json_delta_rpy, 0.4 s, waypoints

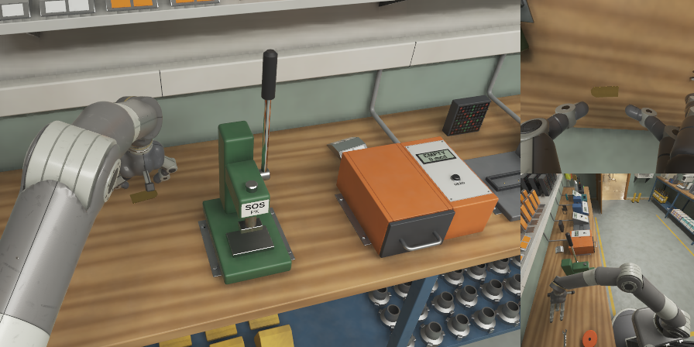R 328 700 79, -5 35 -93, -100 -6 3, 60, tips 0 -43 168, 30 125 157, 0 41 170, -30 125 157. Camera 323 -262 926, 24 71 -66, 96 -29 4

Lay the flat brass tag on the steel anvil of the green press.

{"arm": {"position": {"x": 1.4, "y": 27.6, "z": -50.4}, "rotation": {"roll": 0.8, "pitch": -3.6, "yaw": 3.8}, "thumb": {"thumb_x": 0.0, "thumb_y": 0.1, "thumb_z": -0.3}, "index": {"index_x": 0.0, "index_y": 0.0, "index_z": -0.1}, "middle": {"middle_x": 0.0, "middle_y": -0.5, "middle_z": 0.0}, "ring": {"ring_x": 0.0, "ring_y": 0.1, "ring_z": -0.1}}}
